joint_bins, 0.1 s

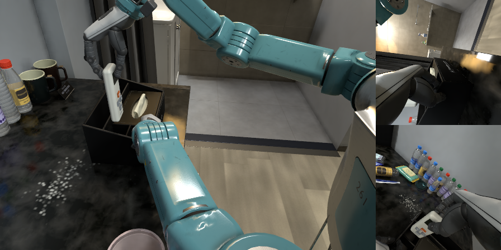R joints 103 33 -47 75 58 -94 26, 689 -247 263, -2 7 -100, 100 8 -1, 18, tips 17 28 125, 21 61 126, 4 61 126. L joints 102 -6 -96 61 84 -24 -37, 632 -213 86, 55 -26 -79, 14 97 -21, 1, tips 15 -40 124, 22 -55 126, 6 -56 125. Torso joints 145. Camera 491 264 514, 2 -80 -60, -100 -6 4

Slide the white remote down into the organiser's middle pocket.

127 128 128 129 128 129 128 8 128 128 128 128 128 128 128 128 128 128 128 128 128 128 128 128 0 128 128 128 128 128 128 128 128 128 128
